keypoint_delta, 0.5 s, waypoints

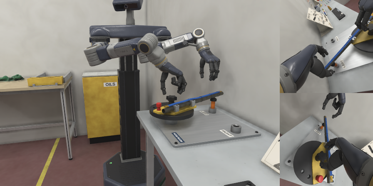R 140 196 800, 0 100 0, 98 0 22, 55, tips 15 13 124, 24 84 125, 6 83 125, -10 41 58, -22 40 54. L 343 155 938, 0 100 0, -35 0 94, 59, tips 15 -10 124, 24 -84 126, 6 -84 125, -10 -40 66, -21 -39 60. Base. Camera 345, 0 24 97, 100 1 0

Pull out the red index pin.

R488496492504499507497500493t500503500i500497500m500497500r500499508l501499505 L498514486495501493504500506t500499500i500502500m500502500r500501500l500500500 B500500500
